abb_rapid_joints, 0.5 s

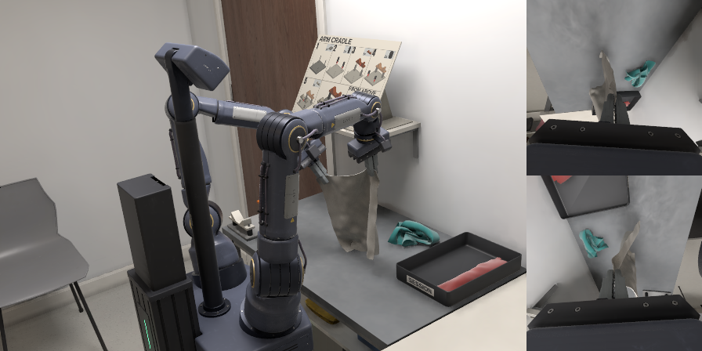R joints -66 20 -53 85 6 69 107, 474 -83 313, 28 22 -93, -96 10 -26, 2. L joints -28 6 -15 107 4 46 104, 448 109 242, 34 -42 -84, 94 18 29, 2. Torso joints 430. Base. Camera -540 -1269 913, 46 82 -35, 85 -52 -11
T_ROB_R: MoveAbsJ [-65.6,20.2,-52.6,84.7,5.6,68.7,106.8], vmax, fine, tool0;
T_ROB_R: g_MoveTo 2.0;
T_ROB_L: MoveAbsJ [-27.6,5.6,-14.7,107.4,4.2,46.2,103.9], vmax, fine, tool0;
T_ROB_L: g_MoveTo 2.0;
Set_torso [429.5];
Set_base [0.0,0.0,0.0];

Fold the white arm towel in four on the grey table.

T_ROB_R: MoveAbsJ [-64.2,18.7,-51.3,86.1,7.1,68.0,102.6], vmax, fine, tool0;
T_ROB_R: g_MoveTo 3.4;
T_ROB_L: MoveAbsJ [-30.1,7.6,-14.2,98.1,-4.8,58.2,108.0], vmax, fine, tool0;
T_ROB_L: g_MoveTo 2.7;
Set_base [0.1,-0.3,0.0];
